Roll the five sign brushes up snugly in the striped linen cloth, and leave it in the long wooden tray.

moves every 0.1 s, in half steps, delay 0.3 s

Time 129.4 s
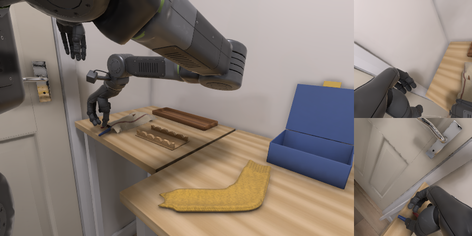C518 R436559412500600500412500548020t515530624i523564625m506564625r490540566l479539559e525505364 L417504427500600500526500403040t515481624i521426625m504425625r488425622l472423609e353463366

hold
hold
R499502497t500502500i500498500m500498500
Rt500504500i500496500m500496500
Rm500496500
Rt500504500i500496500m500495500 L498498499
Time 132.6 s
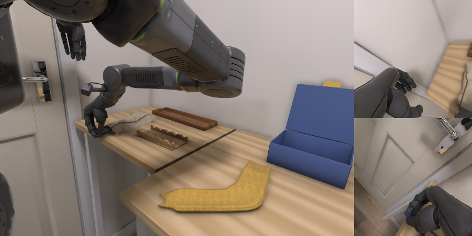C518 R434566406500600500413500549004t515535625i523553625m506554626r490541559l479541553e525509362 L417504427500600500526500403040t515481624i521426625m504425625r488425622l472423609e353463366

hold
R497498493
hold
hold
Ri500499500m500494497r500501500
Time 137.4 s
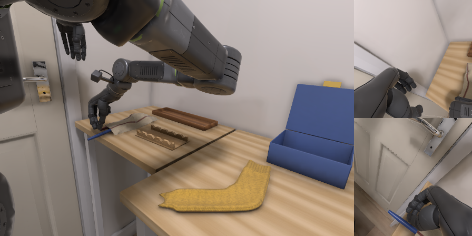C518 R433561412493599487414500551000t516540624i524554625m506553625r490541562l479540556e523508364 L417504427500600500526500403040t515481624i521426625m504425625r488425622l472423609e353463366

R493500477516512489500
R493502477516512489500r500499501e498506499
R494506480515510491500
R493510484514508490500r500499501
R494518487511506490500
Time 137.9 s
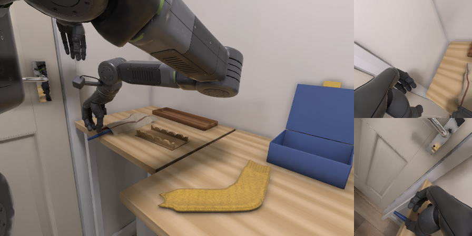C518 R432562407501600500419501559022t515529624i524565625m506565625r490541565l478539559e524509363 L417504427500600500526500403040t515481624i521426625m504425625r488425622l472423609e353463366

R495522490510504492500
R498520492509504494500
R497514493508502495500
hold
R499502497501500498500
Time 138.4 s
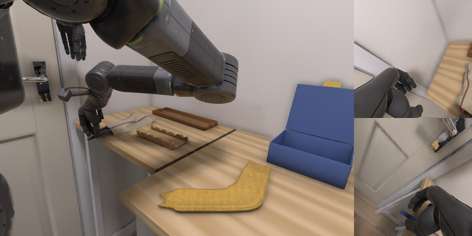C518 R432566405509599510423500564022t515529624i524565625m506565625r490540566l478539559e522513363 L417504427500600500526500403040t515481624i521426625m504425625r488425622l472423609e353463366

hold
Rt500502500i500498500m500497500
Rt500504500i500495500m500495500
Rm500495500
Rt500504500i500495500m500495500
Rt500504500i500495500m500495500
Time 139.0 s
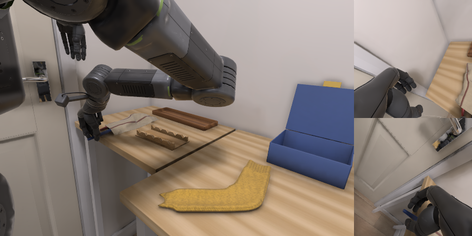C518 R432567404510599512424500565020t515529624i524564625m506564625r490540566l478539559e521514362 L417504427500600500526500403040t515481624i521426625m504425625r488425622l472423609e353463366

Ri500495500m500495500
Rt500504500i500495500m500495500
Rt500499500i500495500m500500499
Rm500501499
Rt501506498i499498499m500497498
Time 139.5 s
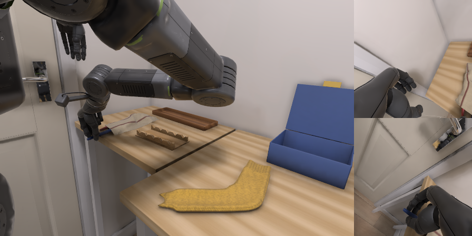C518 R432567404510599512424500565008t515534624i524557626m506557626r490540566l478539559e521514362 L417504427500600500526500403040t515481624i521426625m504425625r488425622l472423609e353463366

Rt501512497i499498498m500494498r500500497l501501498
Rt501513496i499498498
Rt501511497i499496498m499494498r500500497l501500497
Rr500500497l500500498
Rl500500498
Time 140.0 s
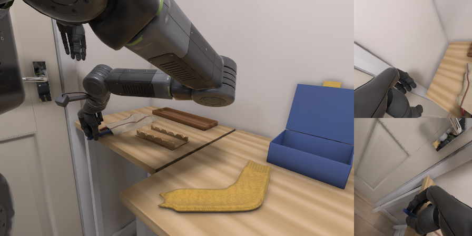C518 R432567404510599512424500565006t515535624i524555625m507556625r490540565l479540558e521514362 L417504427500600500526500403040t515481624i521426625m504425625r488425622l472423609e353463366

Rt501509497r500500497l500500498
hold
Rr500501497l501501498
hold
Rr500501497l500501498
hold
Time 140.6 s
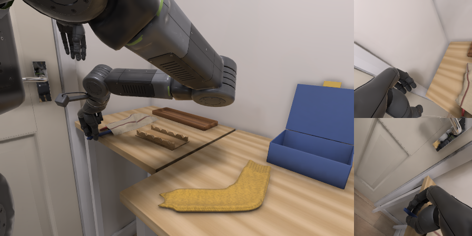C518 R432567404510599512424500565005t515536624i523555625m506556625r490540560l479540554e521514362 L417504427500600500526500403040t515481624i521426625m504425625r488425622l472423609e353463366

hold
Rt500509498r500501499l500501499
R498498496
R495498492499500502500
R490498486t500510497r499501499
R484496480496500502500
R478494474496500502500
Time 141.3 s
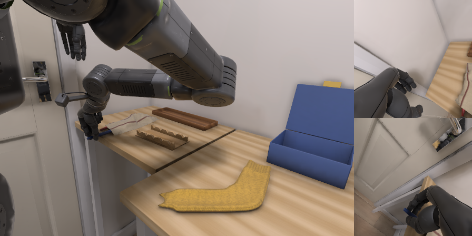C518 R432567404510599512424500565005t515535624i523555625m506556625r490542556l478542551e521514362 L417504427500600500526500403040t515481624i521426625m504425625r488425622l472423609e353463366

R477494473495500504500
R477494473495500504500
R480492476495500504500
R481490478495500504500
R484488480494498506500
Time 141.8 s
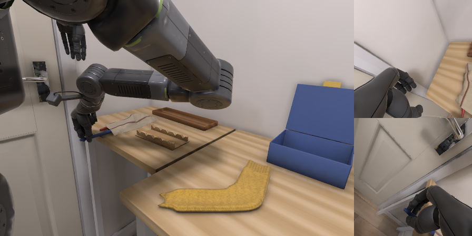C518 R428567399508599509424500565005t515535624i523555625m506556625r489543556l478542551e520516363 L417504427500600500526500403040t515481624i521426625m504425625r488425622l472423609e353463366

R488486485493496507500
R493484493491494506500
R495482497491494506500
R497482501491494506500
R497484501493492507500i500497499m500493497
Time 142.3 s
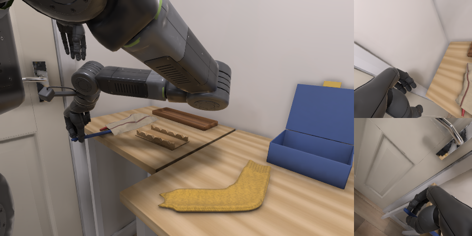C518 R424565395503600504423500563005t515535624i523555625m506556625r489543556l478542551e518517363 L417504427500600500526500403040t515481624i521426625m504425625r488425622l472423609e353463366

R499486502494492506500
R497488501495494504500
hold
hold
hold
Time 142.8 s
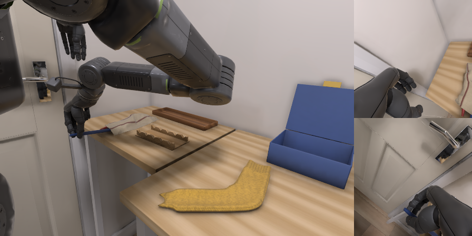C518 R423561395498600497419500559005t515535624i524555625m506556625r489543556l478542551e520514364 L417504427500600500526500403040t515481624i521426625m504425625r488425622l472423609e353463366

R497496498499496502500
R497496498497492501500
R497498501497490501500
R497498501497490501500
R496498502499490502500
R498498503499492502500
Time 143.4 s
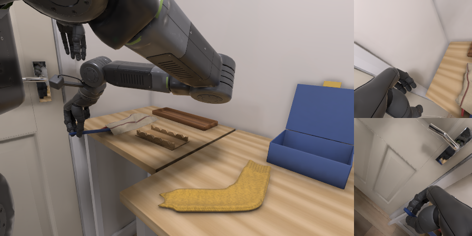C518 R423561395497600495417500556005t515535624i524555625m506555625r489543556l478542551e520513364 L417504427500600500526500403040t515481624i521426625m504425625r488425622l472423609e353463366

R502498508500494500500
R507498511t498510497i499496499
R511498516
R513500517
R513498520
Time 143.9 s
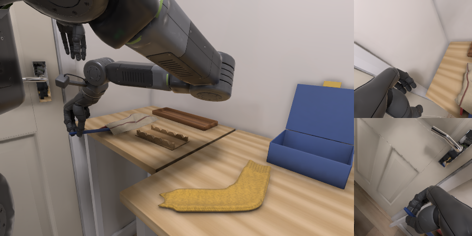C518 R423561396497600494413500550005t516535625i524556625m506555625r489543556l478542551e520512365 L417504427500600500526500403040t515481624i521426625m504425625r488425622l472423609e353463366

R515498521
R513498520
R513498517
R507498511
hold
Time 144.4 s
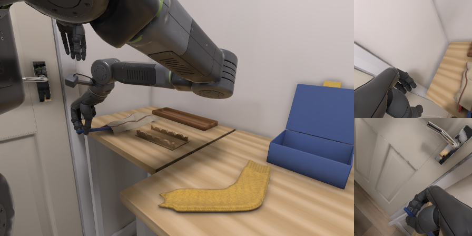C518 R426561401497600494413501550005t515535625i524555626m506555625r489543556l478542551e521510365 L417504427500600500526500403040t515481624i521426625m504425625r488425622l472423609e353463366

hold
hold
R495498492501504498500
R491498485504508498500e499498502
R483498478
R479498473
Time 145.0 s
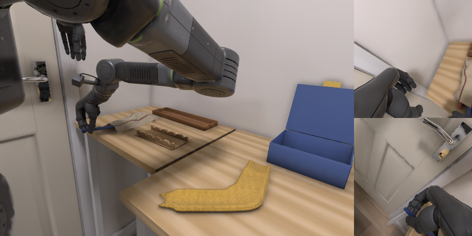C518 R428561404497600494413500550005t515535625i524555626m506555625r489543556l478542551e522509365 L417504427500600500526500403040t515481624i521426625m504425625r488425622l472423609e353463366

R478498467
R476498463
R474498462
R472498461
R471498460
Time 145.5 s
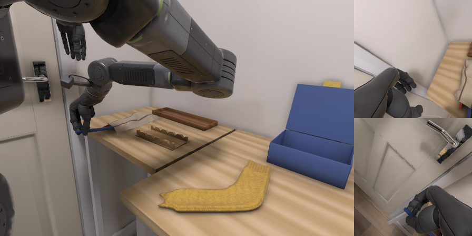C518 R425561399498600496415501553005t515535625i524555625m506555625r489543556l478542551e521511365 L417504427500600500526500403040t515481624i521426625m504425625r488425622l472423609e353463366

R471498460
R472498461
R473496464
R476496466
R479496470
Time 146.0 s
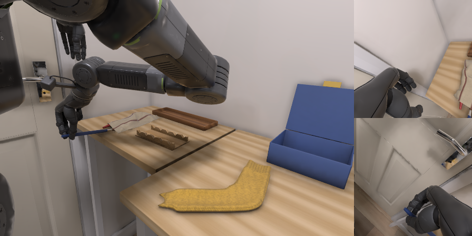C518 R418561391498600496415500553005t515535625i524555625m506555625r489543556l478542551e517514366 L417504427500600500526500403040t515481624i521426625m504425625r488425622l472423609e353463366

R484494476
R489494484
R492494490
hold
hold
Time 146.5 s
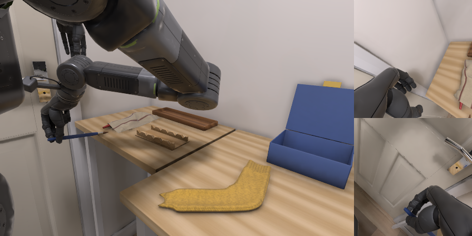C518 R413561383498600496415501553005t515535625i524555625m506555625r489543556l478542551e513518367 L417504427500600500526500403040t515481624i521426625m504425625r488425622l472423609e353463366

hold
R503496499t498510497
R504494500504502498500
R511490502508502495500
R515486502509502494500t502508498i499496499m500496499
R519484503510502492500
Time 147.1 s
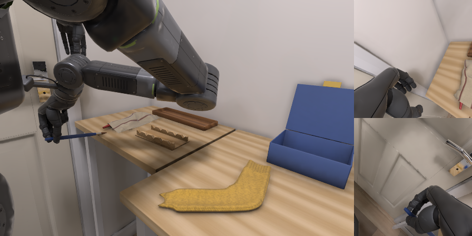C518 R413560383498600496415501553005t515535624i524555625m506555625r489543556l478542551e512518367 L417504427500600500526500403040t515481624i521426625m504425625r488425622l472423609e353463366

R521482504511502490500t501497502i501501501m500501502r501498510l501497508
R528484504511502490500t500500501i501499501m500499501
R536486506510502492500t500502501
R553490510510502492500t501503499i499498499m500498499
R566492511510500492500t501508497i499496498m500495498r500500499l500501499
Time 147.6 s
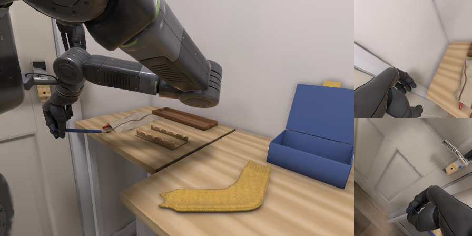C518 R417557384504600504416501554000t515540624i524552625m506552625r490541561l479540555e514516367 L417504427500600500526500403040t515481624i521426625m504425625r488425622l472423609e353463366

R578494511507502493500t501510496i498495498m499494497r500500497l501500497
R580494512507502493500
R580494512507502493500r500500497l501500497
R579494514509500494500r500500497
R575496516l500500498
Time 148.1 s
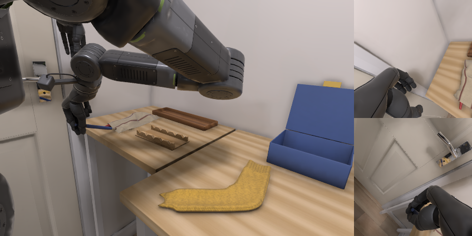C518 R433555387510599511417502556000t515542624i523550625m506550625r490541564l479539557e525510362 L417504427500600500526500403040t515481624i521426625m504425625r488425622l472423609e353463366

R571500519r499500497l500500498
R567502521t501508498l500500498
R563504523t501504499i500498499m500498499r500501497l500501498
R561504524499502502500r500501499l500501499
R561504524t501504499l500501501
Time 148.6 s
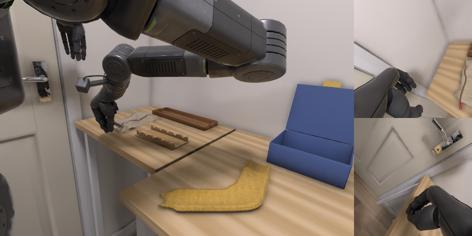C518 R452555392513598515417503556000t515542624i523550625m506550625r490540560l479539554e539498350 L417504427500600500526500403040t515481624i521426625m504425625r488425622l472423609e353463366

R560504521497500501500r500501501
R554502520r500500502
R543502515
R529500511
R514500504l500500501
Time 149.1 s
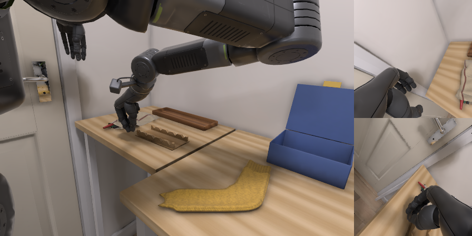C518 R467557398513598514418503556000t515542624i524550625m506550625r490541559l479541554e545489341 L417504427500600500526500403040t515481624i521426625m504425625r488425622l472423609e353463366

hold
R498498496499500502500t501505498
Rt501507498i499497499m500497499r500501499l501500499
Rt501507497i499496499m500496498r500501498
R498498499t501508497l500501498
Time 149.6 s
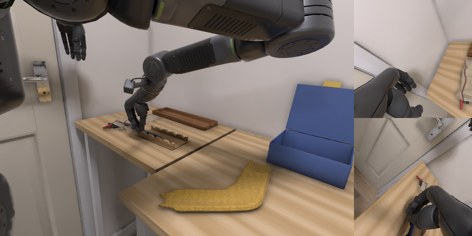C518 R472557400513598513417503556000t515542624i524550625m506550625r490541560l478541555e547486338 L417504427500600500526500403040t515481624i521426625m504425625r488425622l472423609e353463366

Rt501509497m500495498r499501497l500501498
R498498499500496500500t501505499i499497499m500497499
R496496502500488500500t500503499i499498499m500498499r499500500
R497496508498476499500i499499499r500499501l501499501
R497498517494458498500t500501499i500501499m500501499r500498503
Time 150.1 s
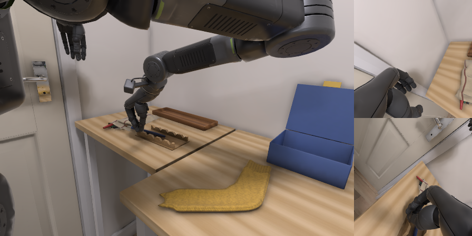C518 R472557400512598513417503556000t515543624i524550625m506550625r490542557l478542552e547485338 L417504427500600500526500403040t515481624i521426625m504425625r488425622l472423609e353463366

R496498526492442497500t500498500i500503500m500503500r501497504l501498505
R494496529491432499500t500495500i501506500m500506500r500499506l500499504
R492496531491428499500r500500505
R491496530490426501500t500495500i500505500m500505500l500500502
R489496529490424501500t500496500i500504500m500504500r500500502l500500502
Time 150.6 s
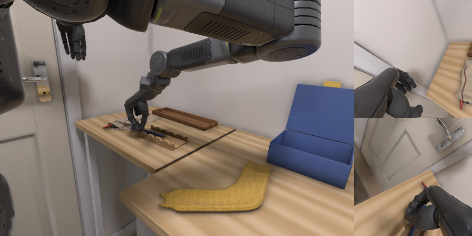C518 R471557404509599512404505528000t515541624i524552625m507552625r490540561l479540555e545488341 L417504427499600500526500403040t515481624i521426625m504425625r488425622l472423609e353463366

R491494530493424500500r500500502
R492494531493426500500t500497500i500503500m500503500
R492496531492426497500l500500501
R494496529492428497500t500497500i500503500m500503500e423514577
R492498528492430497500e422504571
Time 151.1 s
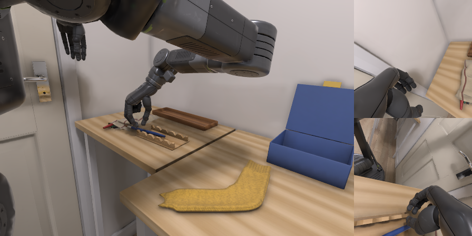C518 R469556411502600508406504466010t515534624i524559625m507559625r490540566l478540559e535497355 L417504427499600500526500403040t515481624i521426625m504425625r488425622l472423609e353463366

R494496525492438497500
R494498517495452497500
R497496512498468496500
R498498503499484497500
R500498500
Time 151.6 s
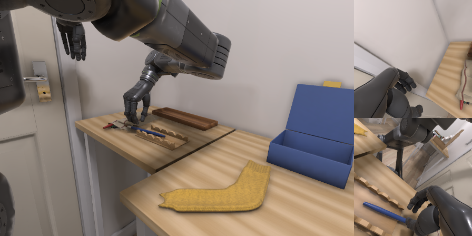C518 R468556418499600501439500421016t515531624i524562625m507562625r490540566l478540559e518500372 L417504427499600500526500403040t515481624i521426625m504425625r488425622l472423609e353463366

hold
R498498499500500500500
hold
hold
R499514497
R499530497
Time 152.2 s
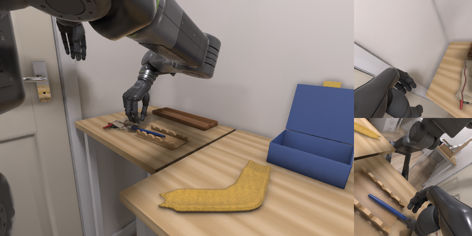C518 R468556420500600500448500415016t515531624i524562625m507562625r490540566l478540559e512500376 L417504427499600500526500403040t515481624i521426625m504425625r488425622l472423609e353463366

R499542497
R499538497
R498526496
hold
hold
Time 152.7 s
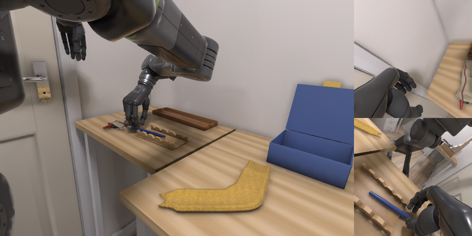C518 R468561420500600500448500415016t515531624i524562625m507562625r490540566l478540559e511502376 L417504427500600500526500403040t515481624i521426625m504425625r488425622l472423609e353463366

Rt500502500i500499500m500498500
Rt500504500i500497500m500495500
hold
Rt500504500i500497500m500495500
Rt500501500i500497500m500495500
Rt500499500i500497501m499500500
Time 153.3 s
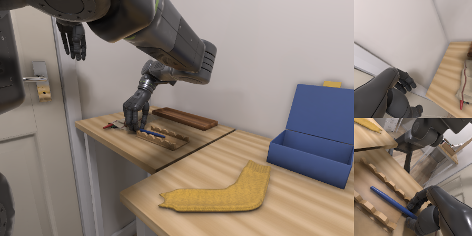C518 R468565419500600500448500415013t515533624i524561625m507561625r490540566l478540559e510504376 L417504427500600500526500403040t515481624i521426625m504425625r488425622l472423609e353463366

Rt500501499i500501500m500499499
Rt501507498i499500499m500498498r500500499l501500499
Rt501509498i499499499m500496499r500500497l501500497
Ri499498499
Ri500497499m499496498r500500497
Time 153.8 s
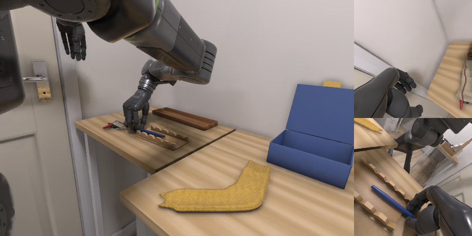C518 R468565419500600500448500415010t515533624i524558626m506557625r490540566l478540559e511504376 L417504427500600500526500403040t515481624i521426625m504425625r488425622l472423609e353463366

Rt500505499m499495498r500500497l500500498
Rl500500498
Rt500506498r500500497l500501498
hold
R501496498m500497498r500501498l500501498
